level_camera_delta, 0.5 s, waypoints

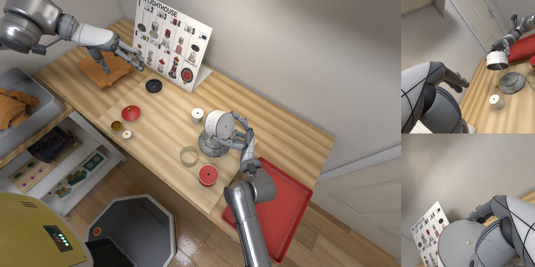R 99 555 299, -76 14 63, 64 0 77, 93, tips 10 -3 134, 26 106 136, 7 107 135, -11 45 62. L -234 438 439, 27 96 0, -96 27 0, 104, tips 9 10 133, 26 -112 135, 6 -113 135, -11 -43 72. Base. Camera 1537, 3 90 44, 100 -3 0

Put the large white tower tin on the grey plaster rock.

R500493499495500495486t500521502i499489502m500489500r500500500 L499500500499500500500t500500500m500500500r500500501 B500500500
